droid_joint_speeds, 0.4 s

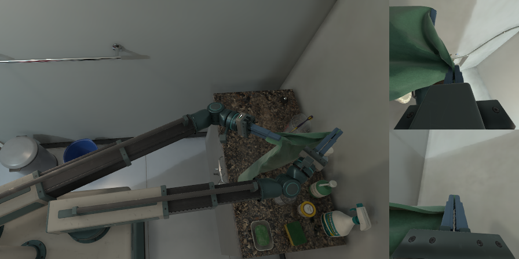R joints 88 126 125 124 -41 58, 209 -998 1383, 57 -73 37, -80 -59 8, 3. L joints -69 230 226 114 -68 -10, 204 -787 1386, -65 -66 38, 27 27 92, 3. Torso joints 807. Camera -75 -443 2075, 43 -12 -90, -12 -99 7

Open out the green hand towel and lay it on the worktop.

[0.01, -0.005, -0.005, -0.02, 0.04, 0.00, 0.99, -0.01, -0.001, -0.001, -0.03, 0.02, -0.25, 1.00, 0.000]
